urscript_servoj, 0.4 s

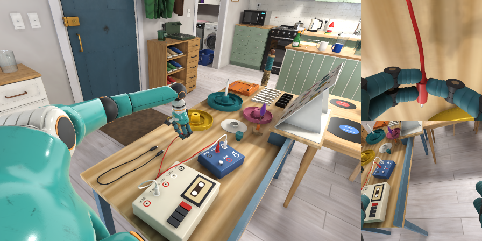R joints 69 76 -17 124 98 -70 124, 432 -138 433, 51 62 -59, 64 -74 -22, 126, tips 0 -75 146, 12 74 147, -12 74 147. L joints 19 69 1 69 65 -85 -80, 405 648 40, 13 6 -99, -41 91 0, 5, tips 0 13 129, 12 -8 130, -12 -11 131. Torso joints 482. Base. Camera 180 -108 607, 24 82 -52, 97 -25 4
servoj([1.2085, 1.3333, -0.3035, 2.1723, 1.7042, -1.2176, 2.1662]) # right
rq_move(0) # right
set_thumb([0.000, -0.075, 0.146]) # right
set_index([0.012, 0.074, 0.147]) # right
set_middle([-0.012, 0.074, 0.147]) # right
servoj([0.3374, 1.1998, 0.0176, 1.2115, 1.1321, -1.4889, -1.3930]) # left
rq_move(245) # left
set_thumb([0.000, 0.013, 0.129]) # left
set_index([0.012, -0.008, 0.130]) # left
set_middle([-0.012, -0.011, 0.131]) # left
set_torso([0.482])
set_base([0.000, 0.000, 0.0000])

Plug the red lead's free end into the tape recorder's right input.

servoj([1.2073, 1.3342, -0.3025, 2.1727, 1.7049, -1.2173, 2.1658]) # right
servoj([0.3386, 1.2148, 0.0348, 1.2214, 1.1583, -1.5213, -1.3819]) # left
rq_move(255) # left
set_thumb([0.000, -0.002, 0.119]) # left
set_index([0.012, 0.003, 0.123]) # left
set_middle([-0.012, 0.003, 0.123]) # left
set_base([0.000, 0.000, 0.0002])
